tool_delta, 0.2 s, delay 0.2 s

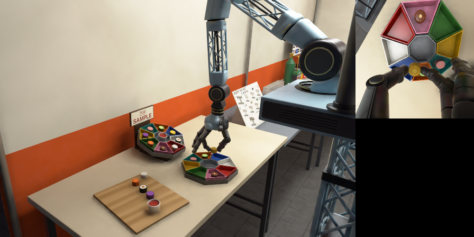R 185 618 1282, -3 100 0, -100 -3 -2, 26, tips 0 -27 175, 30 97 176, 0 23 177, -30 94 177. Camera 717, 0 34 94, 100 -1 0

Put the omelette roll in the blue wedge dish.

R472468516501499507485t500506498i500500500m500490497r500500500
